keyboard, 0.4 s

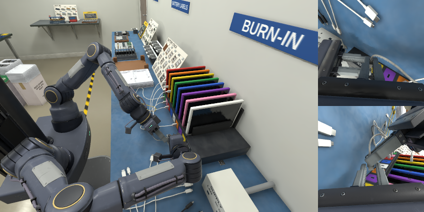R 55 538 411, -21 50 84, -11 -87 49, 21. L 31 539 415, 65 71 -27, -20 51 84, 7. Base. Camera 607, 1 64 77, 100 -1 0

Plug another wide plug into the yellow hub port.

R> d1 r2 s3 z7 L> x3
